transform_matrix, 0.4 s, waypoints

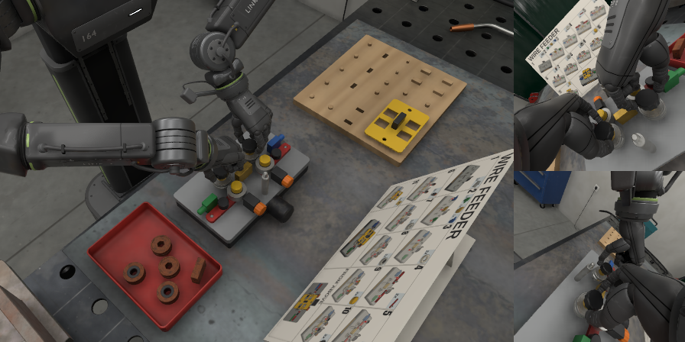R 516 -53 101, 0 -2 -100, -4 100 -2, 18, tips 13 18 104, 12 61 106, 5 37 62, -8 33 55, -18 32 50. L 508 32 101, -1 -2 -100, -99 -12 1, 19, tips 12 -17 104, 13 -60 105, 6 -37 62, -8 -34 55, -18 -32 49. Base. Camera 905 -339 778, -41 40 -82, 70 71 0
right matrix: -0.999 -0.037 0.004 0.516 -0.037 0.999 -0.020 -0.053 -0.003 -0.020 -1.000 0.101; gripper: 0.018; thumb: 0.013 0.018 0.104; index: 0.012 0.061 0.106; middle: 0.005 0.037 0.062; ring: -0.008 0.033 0.055; little: -0.018 0.032 0.050
left matrix: 0.124 -0.992 -0.010 0.508 -0.992 -0.124 -0.015 0.032 0.014 0.012 -1.000 0.101; gripper: 0.019; thumb: 0.012 -0.017 0.104; index: 0.013 -0.060 0.105; middle: 0.006 -0.037 0.062; ring: -0.008 -0.034 0.055; little: -0.018 -0.032 0.049
base: 0.000 0.000 0.000

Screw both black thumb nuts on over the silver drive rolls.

right matrix: -0.963 -0.269 -0.003 0.514 -0.269 0.963 0.000 -0.052 0.003 0.001 -1.000 0.102; gripper: 0.001; thumb: 0.013 0.027 0.103; index: 0.014 0.050 0.104; little: -0.018 0.033 0.049
left matrix: 0.354 -0.935 0.000 0.508 -0.935 -0.354 -0.002 0.032 0.002 0.001 -1.000 0.102; gripper: 0.003; thumb: 0.012 -0.021 0.103; index: 0.013 -0.053 0.105; ring: -0.008 -0.034 0.056; little: -0.018 -0.033 0.050
base: 0.000 0.000 -0.001
